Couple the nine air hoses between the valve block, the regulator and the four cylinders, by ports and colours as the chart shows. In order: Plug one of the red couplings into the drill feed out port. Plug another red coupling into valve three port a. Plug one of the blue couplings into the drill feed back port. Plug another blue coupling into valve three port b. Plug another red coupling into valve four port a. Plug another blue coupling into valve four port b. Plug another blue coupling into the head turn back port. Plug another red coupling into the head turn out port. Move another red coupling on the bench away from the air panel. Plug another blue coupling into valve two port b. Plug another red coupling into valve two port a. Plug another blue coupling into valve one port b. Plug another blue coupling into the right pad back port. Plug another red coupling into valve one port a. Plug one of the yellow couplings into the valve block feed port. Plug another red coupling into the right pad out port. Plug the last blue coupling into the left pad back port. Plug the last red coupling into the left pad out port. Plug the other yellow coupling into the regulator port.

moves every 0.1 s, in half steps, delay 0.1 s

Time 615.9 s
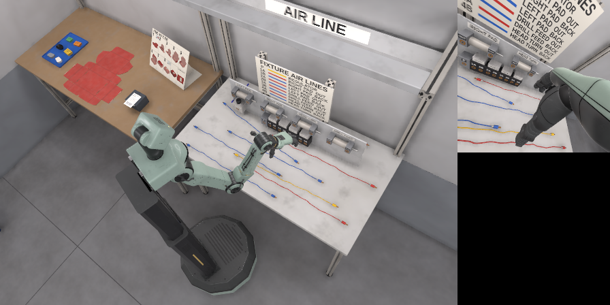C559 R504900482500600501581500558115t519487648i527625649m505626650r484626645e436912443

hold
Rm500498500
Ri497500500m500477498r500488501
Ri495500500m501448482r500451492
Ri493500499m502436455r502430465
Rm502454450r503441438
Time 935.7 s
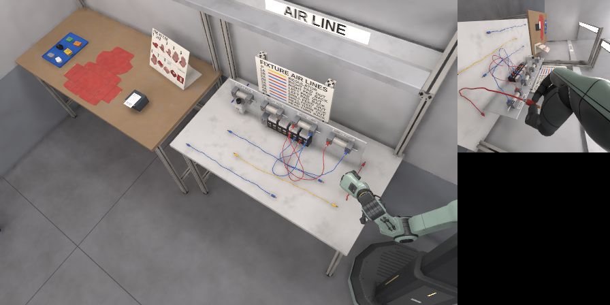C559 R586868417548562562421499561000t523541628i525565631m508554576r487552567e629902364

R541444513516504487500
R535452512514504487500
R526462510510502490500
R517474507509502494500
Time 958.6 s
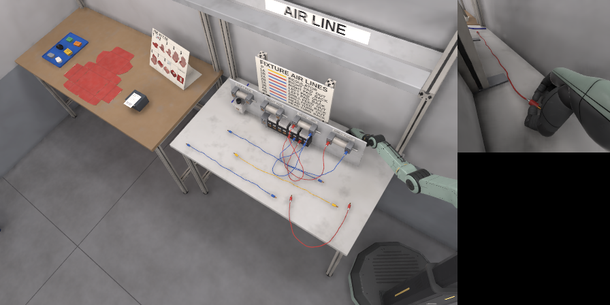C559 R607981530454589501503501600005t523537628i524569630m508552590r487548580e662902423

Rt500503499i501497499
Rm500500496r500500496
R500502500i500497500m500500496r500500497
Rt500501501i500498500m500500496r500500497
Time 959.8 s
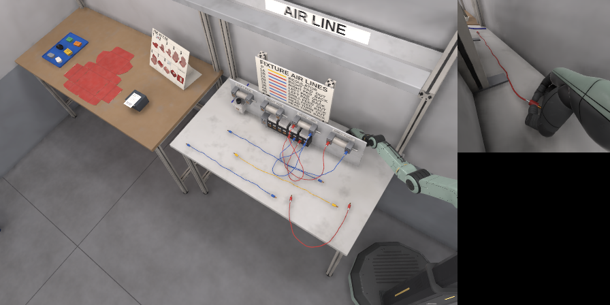C559 R607981529454589501504501600001t522540628i525567630m508554578r487550570e662902422

R502486498t501508498i501492497m500500498r500501498
R502484498t502504499i501495498
R501484496t502504499m500501498
R501484496
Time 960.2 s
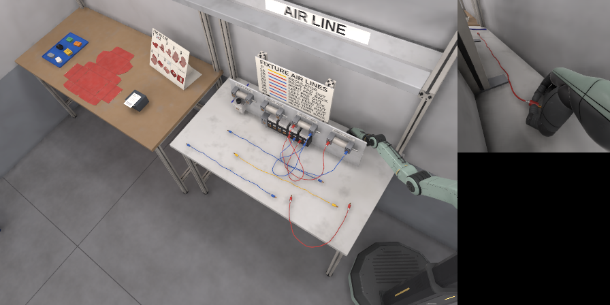C559 R607978529454589501504501600001t522540628i525567631m508554577r487551568e663904420

R501486496
R502488498
hold
hold
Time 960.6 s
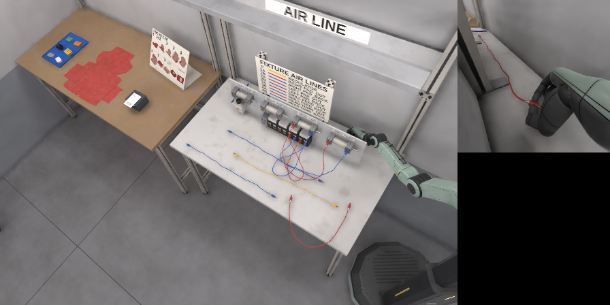C559 R607975528454589501504501600001t522540628i525567631m508555576r487551568e663905418

hold
hold
R508490499
R518480497
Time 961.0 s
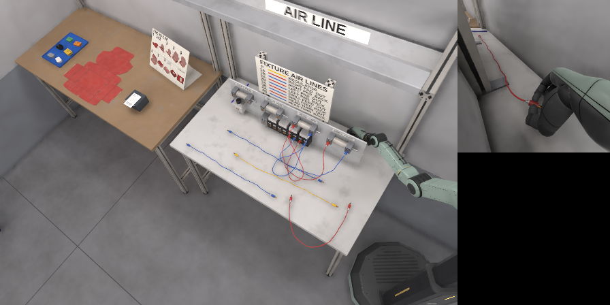C559 R608974528454589501503501600001t522540628i525567631m508555576r487551568e664905418

R530468495502498498500
R539458491501498496500
R543446489499500494500t502505498
R542440487499500492500t502507498i501493496
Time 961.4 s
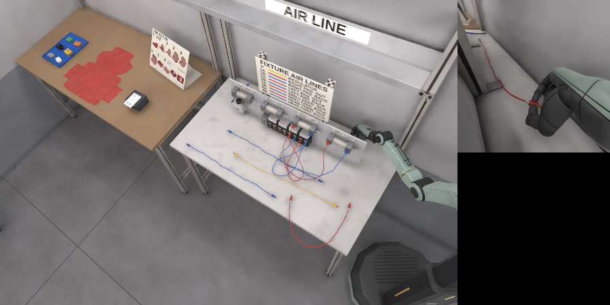C559 R616965526457590501503500600001t522540628i525567631m508555576r487551568e668909413

R538432485500496486500t502508497i501492495
R532428484501492480500t502509496i502491494
R528424485500490476500t502510496i502490494
R526424483500490474500t502511495i502489493
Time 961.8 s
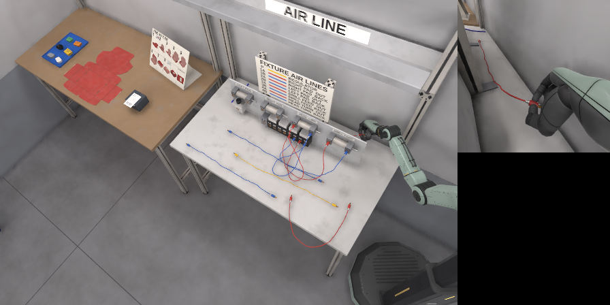C559 R624949523470595501499499600001t523541628i525567630m508555576r487551568e669910411

R522424484501490471500
R520422486501490471500t502511496i502488494
R518422487499490472500
R516420487499488472500
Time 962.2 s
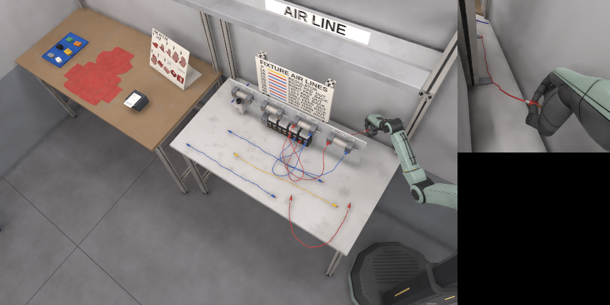C559 R630932519490600501492498600000t522541628i525566631m508555576r487551568e666908413

R514424487501488471500
R512426488503488471500
R508430488505486471500
R504434489507486472500
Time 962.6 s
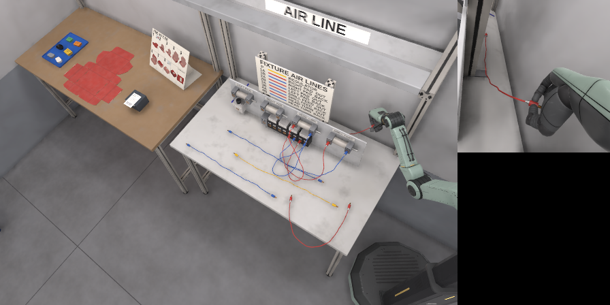C559 R634916516511599504482498598000t522541628i525566631m508555576r487551568e662905417

R505440491509486472500
R505442493509486472500
R505444493510488474500
R503444493510486474500t503511496i502490494
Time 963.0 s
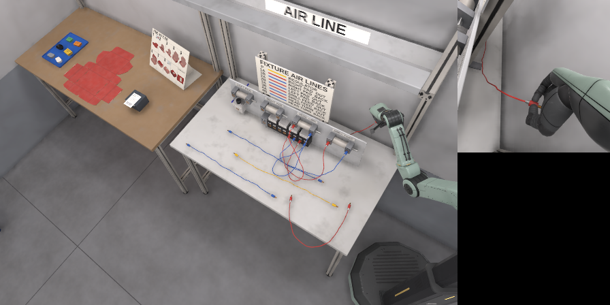C559 R636903515530594514471495596000t522541628i525566631m508555576r487551568e658903419

R505446493509486472500t503509496i502491494r500501499
R505448491509488472500t503508497i502492495
R505448491510488474500t502505498i501495496
R503448493510486474500t502506498i501494496
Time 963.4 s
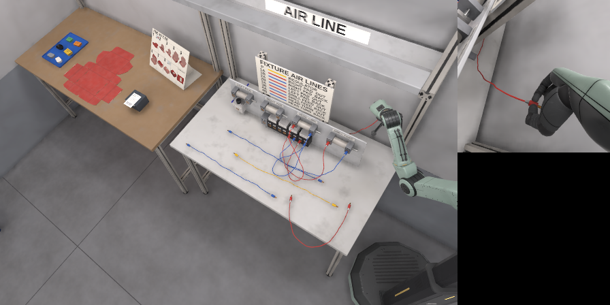C559 R638890514547585525460495592001t523541629i525566631m508555576r487552567e654901420

R505448493510486474500t502505498
R507446491510488474500i501494497
R507442491510488474500t501505498
R508440490510486474500
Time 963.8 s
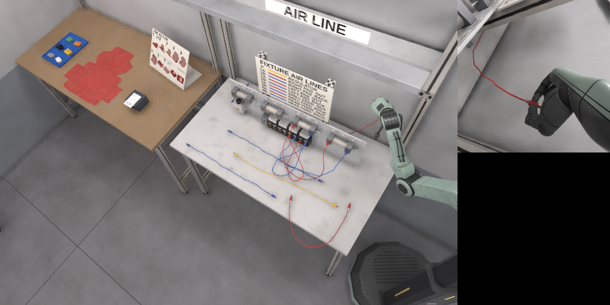C559 R640877513559572536450497587001t524540629i525567631m508555576r487552567e650900420

R508438488512488474500
R510434488516490475500
R510430488518490477500t501506498
R510430486518490477500
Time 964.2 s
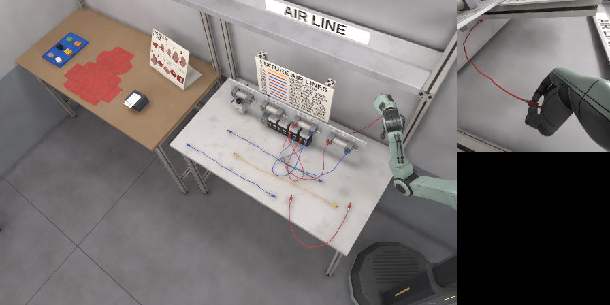C559 R642862511568555549442498581001t523540629i525567631m508555576r487552567e647899419

R512428486518492477500t501505498
R512428486518492477500
R510426486518490477500
R512426488518490477500
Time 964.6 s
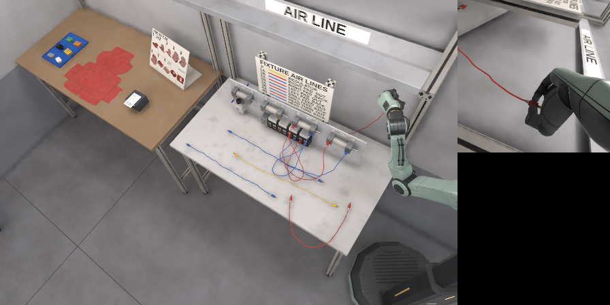C559 R645845508571534561436498576001t523540629i525566631m508555576r487552567e645898419

R514428485518492477500
R516430485519492479500t501506498
R515430481517492481500
R512430478515494483500
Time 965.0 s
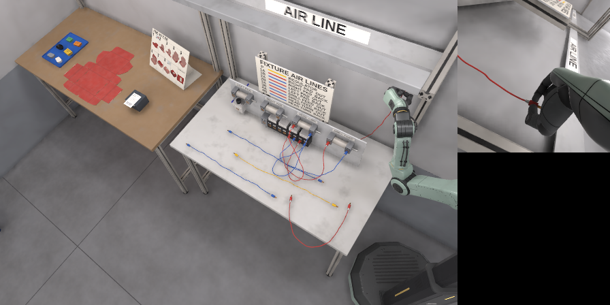C559 R648828505571514569430499572001t523540629i525566631m508555576r487552567e644896421

R509428472512498488500
R506428466510500490500
R501430459508502490500
R496434452508502490500
